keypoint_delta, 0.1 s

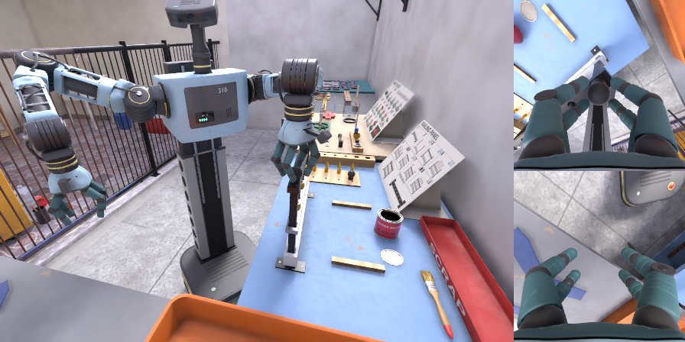R -469 396 531, 0 100 0, 93 0 37, 59, tips 19 -38 131, 19 37 131, -19 37 131, -19 -37 131. L 86 292 540, 0 100 0, -83 0 -56, 28, tips 18 22 131, 19 -22 131, -19 -23 131, -19 22 131. Base. Camera 618, -1 47 88, 100 3 0

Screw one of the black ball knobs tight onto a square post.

R500500500496500498504500502t500500500i500500500m500500500r500500500 L500501500524499476476499522t500500500i500499500m500500500r500500500 B500500500
